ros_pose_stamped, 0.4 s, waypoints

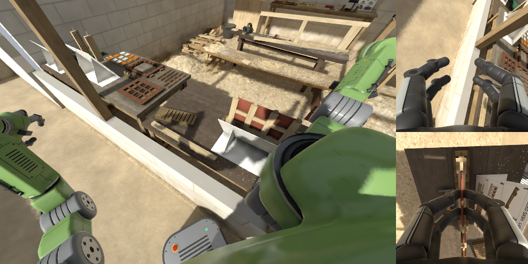R 275 -781 1100, -1 -1 -100, -50 86 0, 0, tips 18 -7 147, 18 8 147, -18 8 146, -18 -8 146. L 647 373 1161, 68 21 -71, 65 -62 44, 42, tips 18 29 146, 18 -30 147, -18 -29 147, -18 29 147. Base. Head -26 52. Camera 100 -34 1550, 56 -27 -78, -43 -90 0
right_pose: {position: {x: 0.2755, y: -0.7807, z: 1.0999}, orientation: {x: 0.261, y: -0.965, z: 0.002, w: 0.003}}
right_gripper: {position: 0.0000}
right_thumb: {thumb_x: 0.0184, thumb_y: -0.0073, thumb_z: 0.1467}
right_index: {index_x: 0.0184, index_y: 0.0078, index_z: 0.1466}
right_middle: {middle_x: -0.0184, middle_y: 0.0075, middle_z: 0.1463}
right_ring: {ring_x: -0.0184, ring_y: -0.0077, ring_z: 0.1458}
left_pose: {position: {x: 0.6474, y: 0.3728, z: 1.1609}, orientation: {x: 0.816, y: 0.433, z: 0.376, w: 0.072}}
left_gripper: {position: 0.0422}
left_thumb: {thumb_x: 0.0184, thumb_y: 0.0287, thumb_z: 0.1464}
left_index: {index_x: 0.0184, index_y: -0.0295, index_z: 0.1470}
left_middle: {middle_x: -0.0184, middle_y: -0.0289, middle_z: 0.1465}
left_ring: {ring_x: -0.0184, ring_y: 0.0290, ring_z: 0.1465}
base: {forward: 0.0000, left: 0.0000, turn_left: 0.000}
head: {pan: -0.450, tilt: 0.900}

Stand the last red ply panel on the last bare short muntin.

right_pose: {position: {x: 0.2768, y: -0.7814, z: 1.0638}, orientation: {x: 0.268, y: -0.963, z: -0.004, w: 0.005}}
right_gripper: {position: 0.0003}
right_thumb: {thumb_x: 0.0184, thumb_y: 0.0087, thumb_z: 0.1387}
right_index: {index_x: 0.0184, index_y: -0.0150, index_z: 0.1338}
right_middle: {middle_x: -0.0184, middle_y: -0.0125, middle_z: 0.1358}
right_ring: {ring_x: -0.0184, ring_y: 0.0114, ring_z: 0.1357}
left_pose: {position: {x: 0.6475, y: 0.3723, z: 1.1611}, orientation: {x: 0.816, y: 0.433, z: 0.376, w: 0.072}}
left_gripper: {position: 0.0425}
left_thumb: {thumb_x: 0.0184, thumb_y: 0.0291, thumb_z: 0.1463}
left_index: {index_x: 0.0184, index_y: -0.0296, index_z: 0.1470}
left_middle: {middle_x: -0.0184, middle_y: -0.0297, middle_z: 0.1465}
left_ring: {ring_x: -0.0184, ring_y: 0.0291, ring_z: 0.1465}
base: {forward: 0.0000, left: -0.0002, turn_left: 0.000}
